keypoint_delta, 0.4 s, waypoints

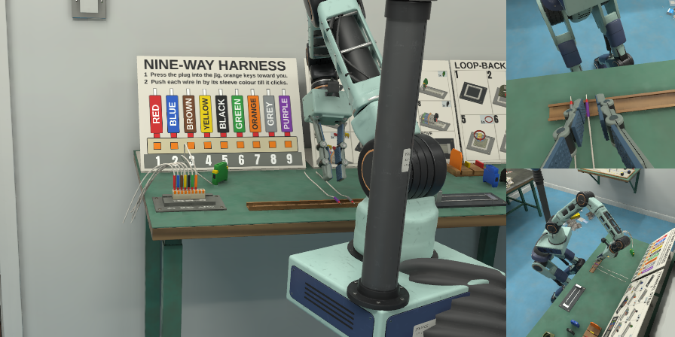R 198 444 1502, 11 83 -55, -94 -10 -33, 20. Base. Camera 520, 1 28 96, 100 -5 0

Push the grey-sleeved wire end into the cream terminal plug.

R534543514511482478508490485 B500500500
